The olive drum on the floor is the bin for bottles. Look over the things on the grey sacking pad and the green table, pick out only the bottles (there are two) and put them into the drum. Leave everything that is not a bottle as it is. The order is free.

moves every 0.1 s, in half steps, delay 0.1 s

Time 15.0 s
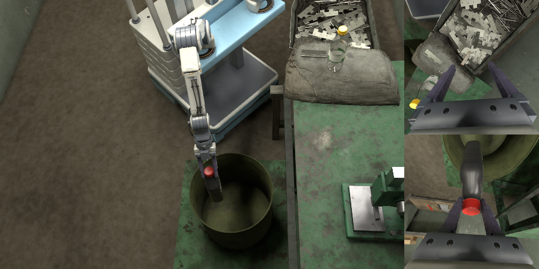C559 R453832394501587450600500502041e452722474 L608754558500600500577500564080e541697587

R500502500
hold
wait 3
R500506500e500506500 Le500508500
R500514500e500514500 L500498500e501516498
R500524500e500526500 Le503528499
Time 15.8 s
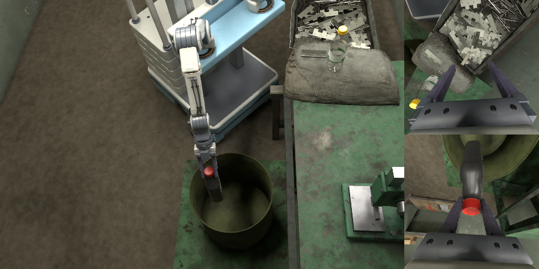C559 R453833394501587450600500502041e452723474 L608754558500600500577500564080e541697587

R500532500e499534502 Le505536498
R500540500e499540502 Le506544496
R500544500e500546500 Le509550496
R500548500e500548500 Le511552496
R500548500e500548500 Le512554495
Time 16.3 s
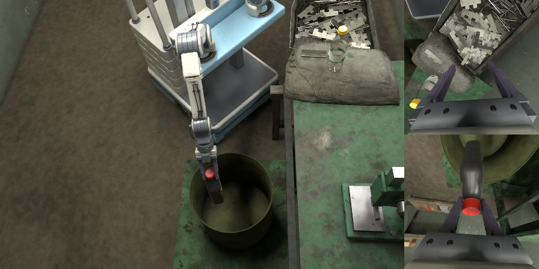C559 R453840394501587450600500502041e452730474 L608754558500600500577500564080e542704587

R500546500e500546500 Le514552494
R500540500e499542502 Le514548494
R500534500e499534502 L500502500e512540495
R500524500e500526500 Le509530496
R500516500
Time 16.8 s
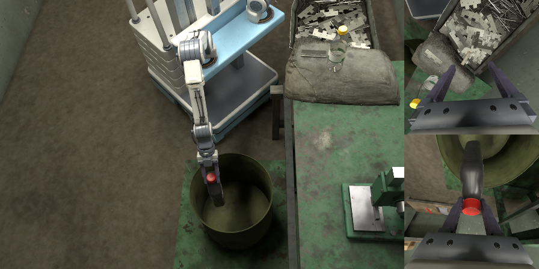C559 R453849394501587450600500502041e452739474 L608754558500600500577500564080e545715586

hold
hold
hold
R500502500
R499512502
R501526503
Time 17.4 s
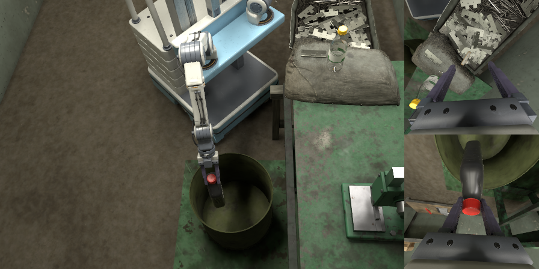C559 R453851393501587450600500502041e452741474 L608754558500600500577500564080e546717585

R502546501
R503564499
R503584499
R502598501
R500608500
